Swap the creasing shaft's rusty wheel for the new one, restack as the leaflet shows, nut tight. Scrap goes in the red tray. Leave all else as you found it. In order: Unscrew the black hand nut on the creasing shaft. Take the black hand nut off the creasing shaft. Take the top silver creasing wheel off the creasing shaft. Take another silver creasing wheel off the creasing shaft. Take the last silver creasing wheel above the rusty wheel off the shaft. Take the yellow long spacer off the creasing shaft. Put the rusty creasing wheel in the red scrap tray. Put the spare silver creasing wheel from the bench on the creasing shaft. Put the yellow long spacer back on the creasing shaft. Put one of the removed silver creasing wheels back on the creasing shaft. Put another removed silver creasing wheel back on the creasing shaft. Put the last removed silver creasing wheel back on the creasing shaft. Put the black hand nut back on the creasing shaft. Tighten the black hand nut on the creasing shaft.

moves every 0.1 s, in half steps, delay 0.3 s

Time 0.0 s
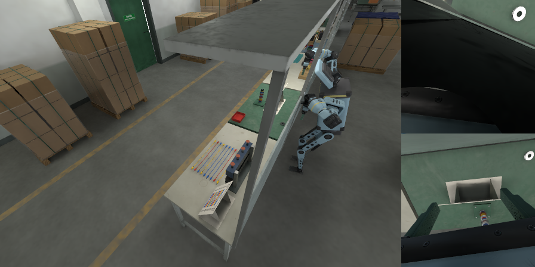C544 R789736734500600500452500412110e863699748 L740784591500600500548500588110e755741517

hold
R495496502501500503500 L496502486500498500500
R489490507504500506500e495506509 L492506463500496500500
R485486507506500508500e493510514 L490510450500496500500
R485490505504500508500e495508509 L491510459500496500500e480626503
R492494504 L494508475e500556500
R499496504501500503500 L497504484498498499500e514510490
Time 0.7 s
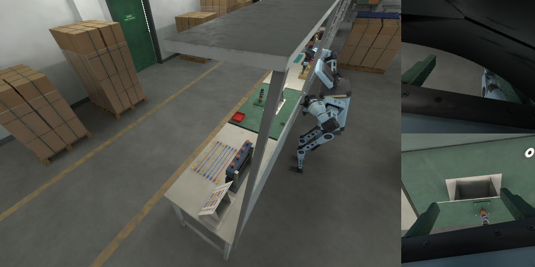C544 R787735735496600503452500412110e862700749 L739785585500600500546500589110e752759515

R499494504 L498500487e517496489
R495498502501500503500 L498502487500498500500e515498488
L496504486e517500489
R496498501 L496504486500498500500e516500491
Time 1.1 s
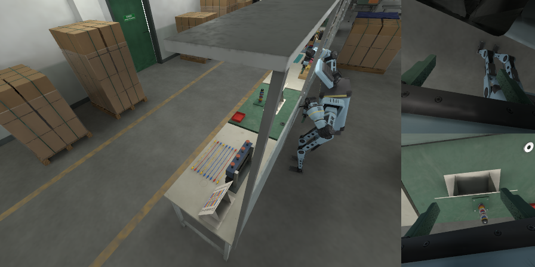C544 R786733735493600504452500412110e862699749 L738786581500600501545499590110e753767514

R497490501501500503500 L496500486e517494489
R497500503501500503500 L499504485498498499500e516498491
R497498503e502502501 L498502487e513500492
R497494501501500503500e500502500 L496500488e515500493
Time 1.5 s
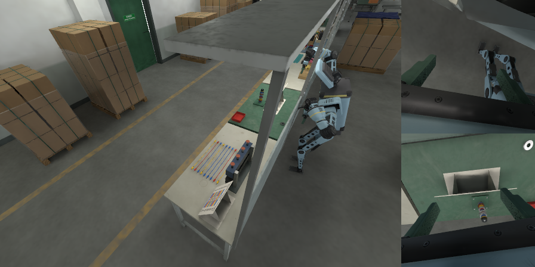C544 R785733736492600504452500412110e861699749 L737786578500600501543499590110e757767512

R495498502502500501500 L498506487e513504492
R495492502503500503500 L496502482500498500500e519504490
R489488507504500508500e503496497 L492504461500494500500e540506482
R483486511505500510500e497500497 L488508443500492500500e560508474
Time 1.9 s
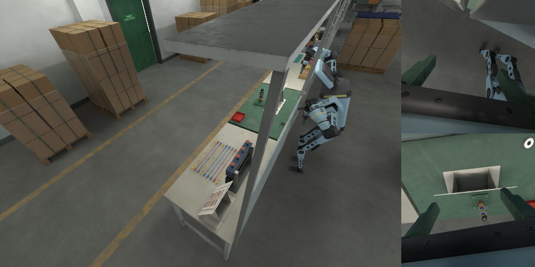C544 R784732736491599505452500412110e861700749 L737787575500600500543500590110e760767510

R478482514507500511500 L490508437499486504500e563508478
R476476513506500513500 L492504444497476509500e557506482
R474476514506500513500 L495502449493470513500e552504484
R474480514508500513500 L496504452493468513500e549506488
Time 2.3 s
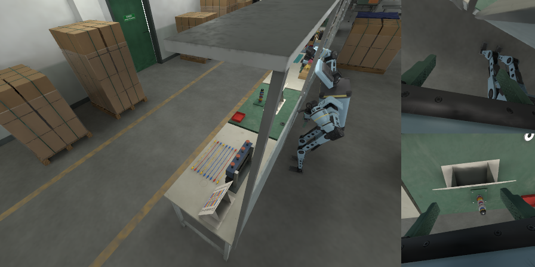C544 R780729738484598509452500412110e861699748 L735788564499600500537500593110e771769506

R476478513508500513500e496500501 L496504452493468513500e546508491
R476474513508500513500e490506509 L494502451495468513500e545508493
R476478515508500513500e488508511 L495504449493468513500
R476476515508500513500 L494502451493468513500
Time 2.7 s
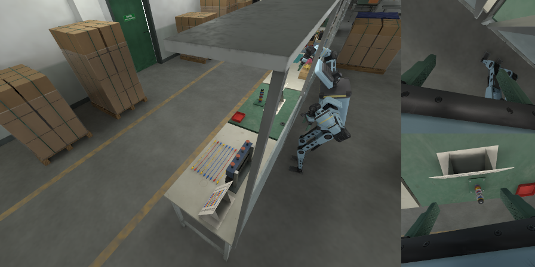C544 R775724741475596514452500412110e860698748 L734789554491599495514506599110e782770503

R479472512508500513500 L496504452493468513500
R483464507507500515500 L497504448495468513500
R485460505509500516500 L495504447495468513500
R487458508509500516500 L495504447493468513500
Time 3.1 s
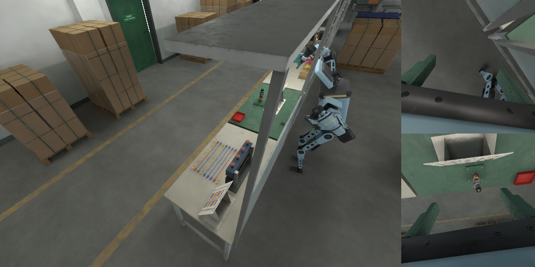C544 R770719744466592519452500412110e858699748 L733790543484598487489511599110e790772502

R488458509509500516500 L496504450493470513500
R489458507509500516500 L496502450495470513500
R489458507509500516500 L496502450495468513500e532500501
R489458507509500516500 L495502447493468513500
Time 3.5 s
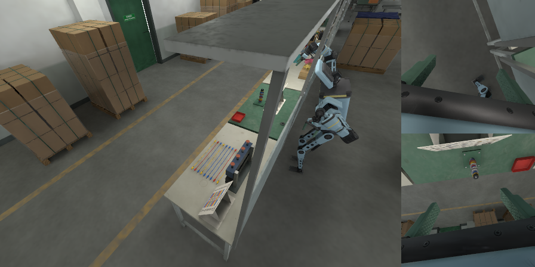C544 R767710746455586525452500412110e859697746 L732791532478595479465513593110e798774502

R487458506509500516500 L495500449493468513500
R487460506507500515500 L498502453493468513500
R488456504509500518500 L498502453493468513500
R490456505509500518500 L496502450495470513500
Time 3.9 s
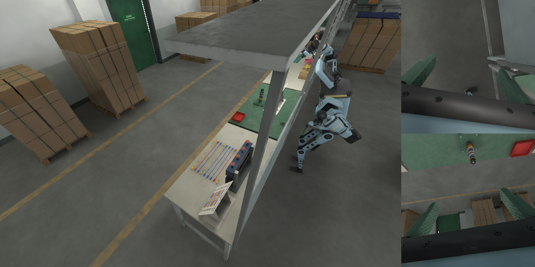C544 R765701747446578530452500412110e860695745 L731791521476592470443512581110e804775502

R490456505509500516500 L497504448495470513500
R489456507509500516500 L497504448493468513500
R487456506509500516500e494504500 L498504451493468513500e505512504
R488458504509500516500e487508508 L498502453493468513500
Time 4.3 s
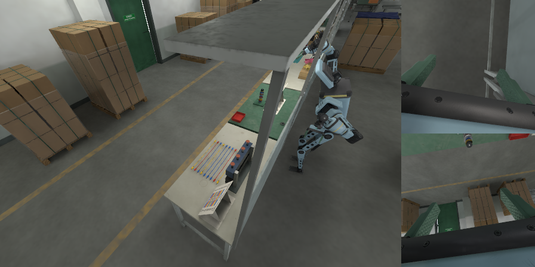C544 R763692748437570534452500412110e861695743 L730791511475589462427509568110e806776503

R489460507507500515500e489506507 L498502453495468513500
R492454506509500516500 L500500451495470513500
R492470504507500511500 L502502465495478509500
hold
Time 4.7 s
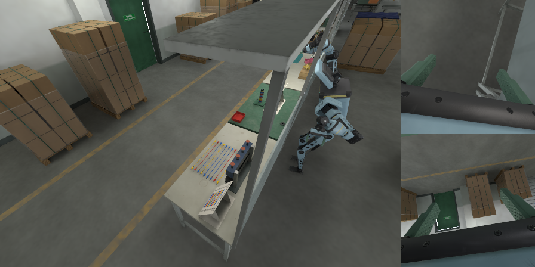C544 R760682749429559539452500412110e859695743 L730792499478584451411503545110e808778503

hold
hold
hold
hold
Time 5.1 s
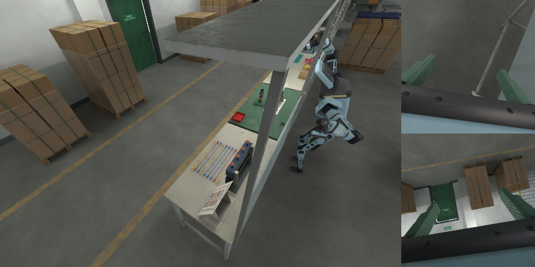C544 R759678750426554540452500412110e859694743 L730792495480583447407500536110e809778503

hold
B499502500
R500500500 B498504500
B497506499
B495508499
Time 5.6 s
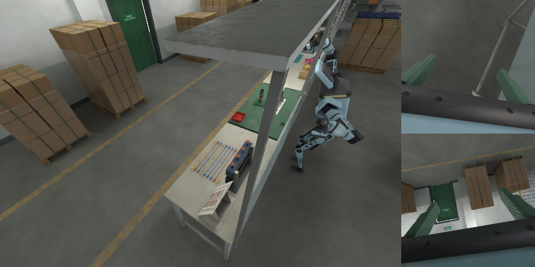C544 R759678750426554540452500412110e859694742 L730792495479582447407500537110e809778503

L501500498 B494511499
B493513499
B492515498
B491518498
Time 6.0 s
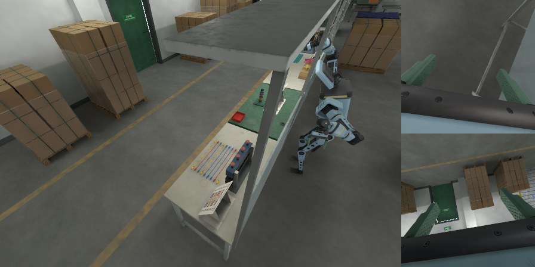C544 R759678746426554540452500412110e860694738 L730792491479582447407500537110e809778499

B489520498
B488522498
B487523497
B487525497
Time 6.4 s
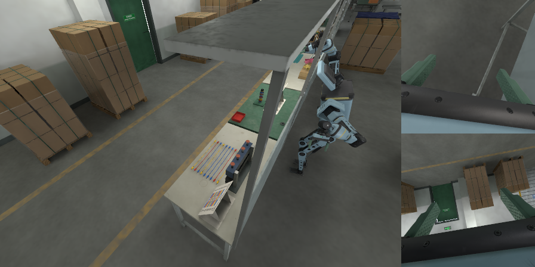C544 R760678738427554541452500413110e860694730 L729792483479582447407500537110e808778491

B486527497
B484530497
B483531497
B483532497
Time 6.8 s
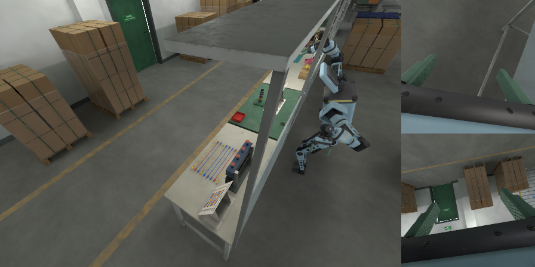C544 R761678726427554541451500413110e861694718 L728792472479582448408500538110e806778479

B482534496
B481535496
B481536496
B480537496
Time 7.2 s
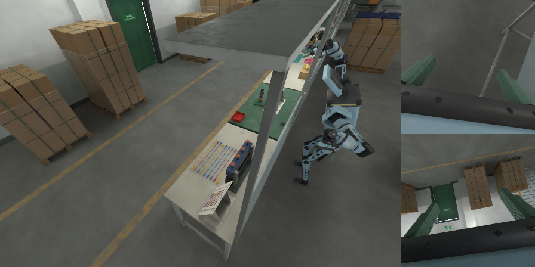C544 R761678711427554542450500413110e861694701 L726792457478582448408500539110e805778464

B480538496
B479539496
B479540496
B479540495
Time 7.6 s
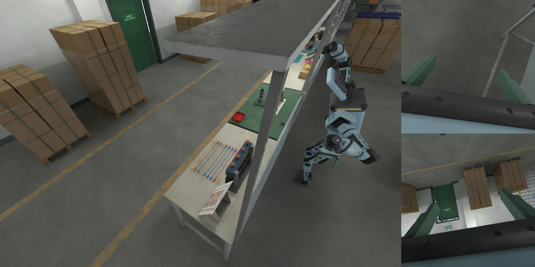C544 R762678694428554543449500414110e862694683 L723792441477582448408500540110e802778446

B478541495
B478541496
B478541496
B478541496
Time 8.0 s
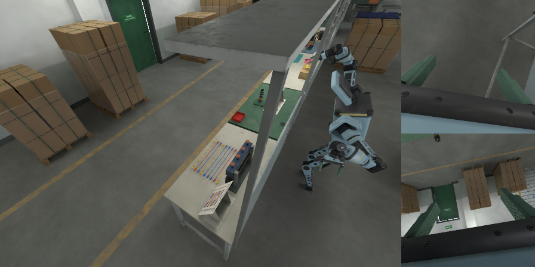C544 R762678675428554544448500415110e862694663 L720792423477583448409500541110e800778427

B478541495
B479540496
B479540496
B479539496
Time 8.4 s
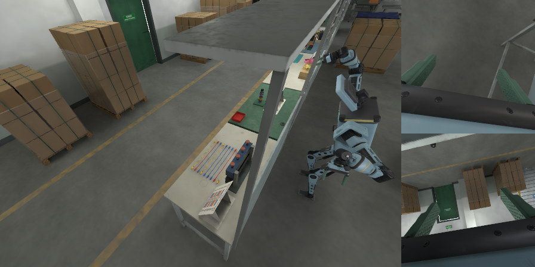C544 R763678656429554545447500415110e863694643 L718792404476583449409500543110e797778407

B479539495
B480538496
B480537496
B481536496
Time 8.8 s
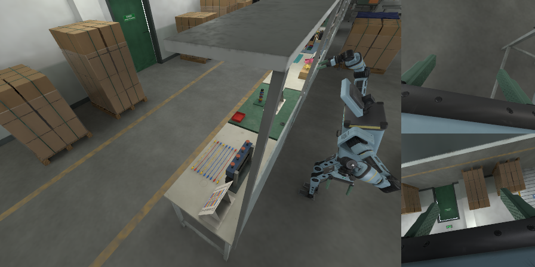C544 R763678638430554546446500416110e862694623 L714792386475583449410500544110e793778388

B481535496
B482534497
B483532497
B484530497
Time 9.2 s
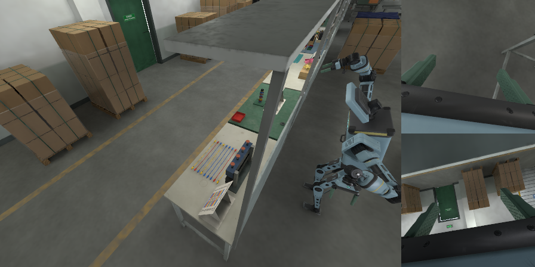C544 R763678621430554547445500417110e862694605 L711792370475583449411500545110e790778371

B485529497
B485527497
B486525497
L500500500 B487523497
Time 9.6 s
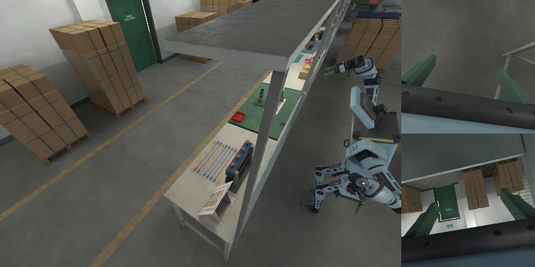C544 R762678606431554547444500417110e861694590 L708792356474583450411500546110e788778357

B489521498
B490519498
B491517498
B492515498
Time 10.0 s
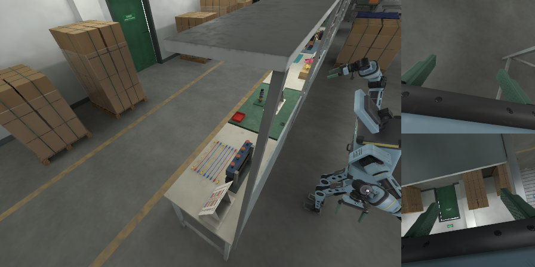C544 R762678595431554548443500418110e861694578 L706792345474583450411500546110e785778345

B493513499
B494511499
B496508499
B497506499
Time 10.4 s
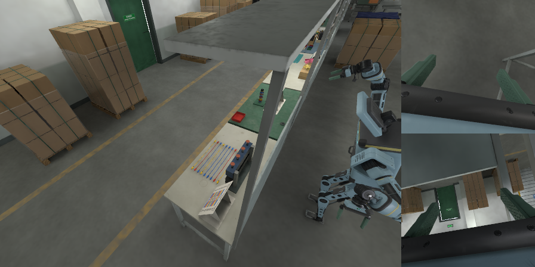C544 R762678588431554548443500418110e861694570 L705792338474583450412500547110e784778338

hold
hold
B500501500
B500502500
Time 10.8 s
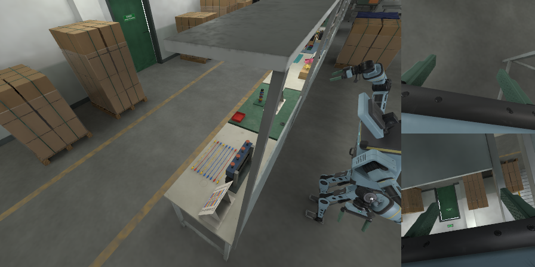C544 R762678585431554548442500418110e861694567 L704793336474583450412500547110e783778335

B500504500
B500505500
B500507500
B500508500
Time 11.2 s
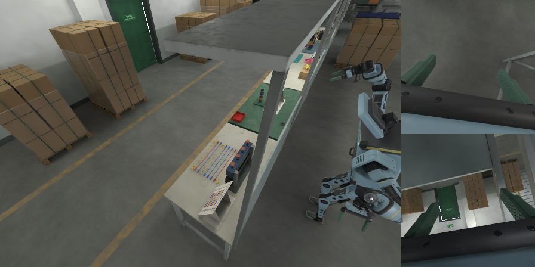C544 R761678585431554548442500418110e860694567 L704792335474582450412500547110e783778335

B500509500
B500510500
B500511500
B500512500
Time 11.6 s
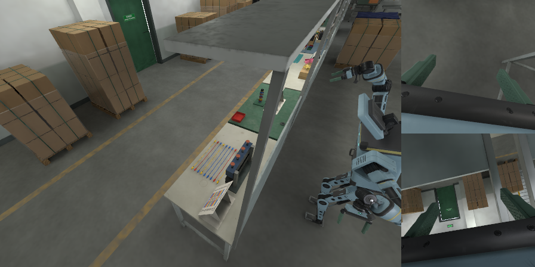C544 R759678582431554548443500418110e858694564 L702792332474582450412500547110e781778332

B500514500
B500515500
B500516500
B500518500
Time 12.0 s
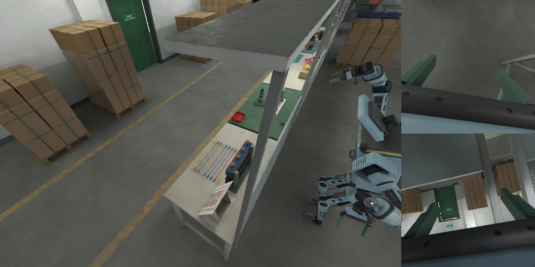C544 R756678578431554548443500418110e855694560 L699792328474582450412500547110e778778328

B500519500
B500520500
B500521500
B500522500
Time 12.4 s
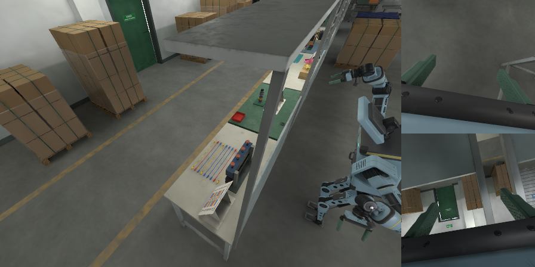C544 R752678572431554548443500418110e851694553 L694792322474582450412500547110e773778321

B500523500
B500525500
B500526500
B500527499
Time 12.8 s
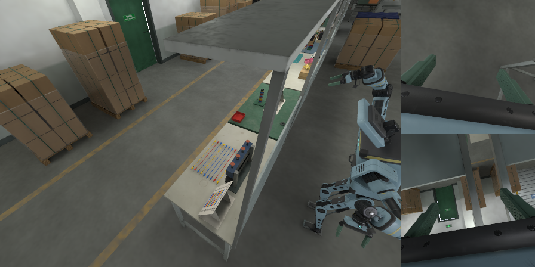C544 R747678564431554548443500418110e845694546 L689792314474582450412500547110e768778314

B500527499
B500528500
B500529500
B500531500
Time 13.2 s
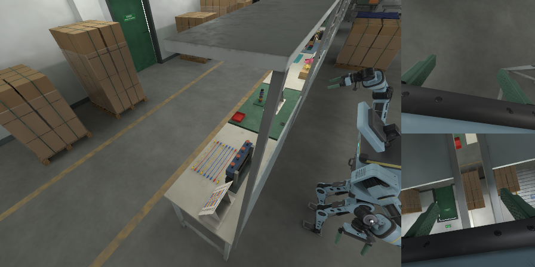C544 R740678555431554549442500418110e839694536 L682792305474583450412500547110e761778304

B500532500
B500532500
B500533500
B500534500
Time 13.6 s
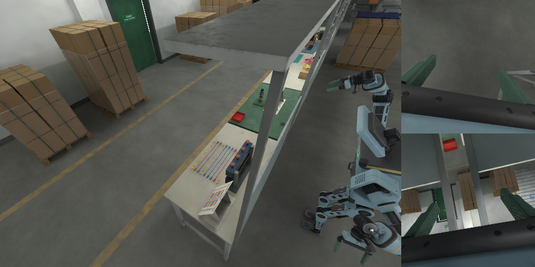C544 R733678544431554548442500418110e831694526 L675792294474582450412500547110e754778294

B500535500
B500535500
B500536500
B500537500
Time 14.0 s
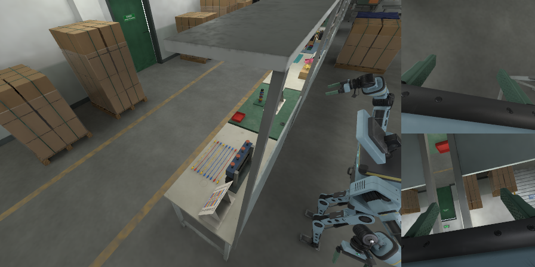C544 R724678532431554549442500418110e823694514 L666792283473582450412500547110e745778282

B500538499
B500538499
B500538500
B500539500
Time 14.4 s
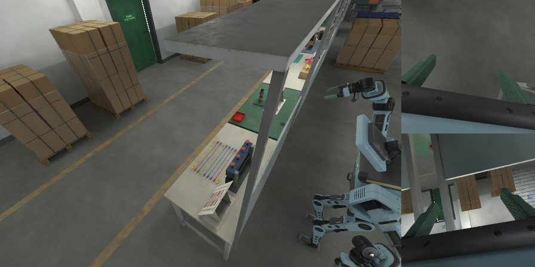C544 R715678519431554549442500418110e814694501 L657792270473582450412500547110e736778269

B500540500
B500540500
B500540500
B500541500
